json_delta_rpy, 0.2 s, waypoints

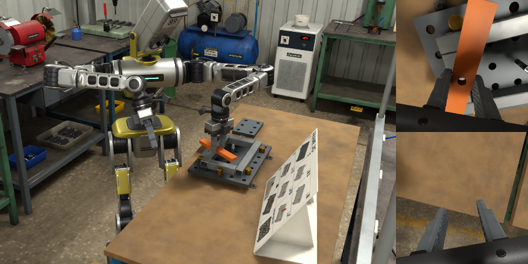R 523 -60 235, 43 20 -88, 90 -14 41, 42. L 394 218 122, 1 0 -100, -40 92 0, 30. Base. Camera 1787 -296 915, -86 26 -44, 27 96 4

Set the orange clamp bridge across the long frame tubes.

{"right": {"position": {"x": -0.6, "y": -0.2, "z": -0.5}}, "left": {"position": {"x": -32.8, "y": 48.0, "z": 10.3}, "rotation": {"roll": 0.0, "pitch": 0.0, "yaw": 14.6}, "grip": 0.13}}
